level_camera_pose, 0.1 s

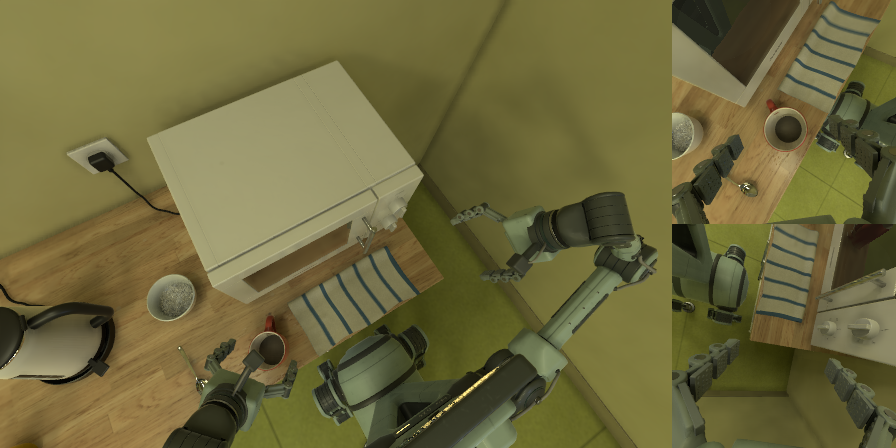R 298 618 185, -40 91 9, -48 -29 83, 116. L -122 677 -20, 14 89 44, 95 0 -31, 116. Camera 824, 3 93 36, 100 -4 0
R574655296460591509452471583116 L470669245514589544595500469116

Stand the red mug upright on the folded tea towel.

R575654297461591510453471583116 L469670245513589543596500471116
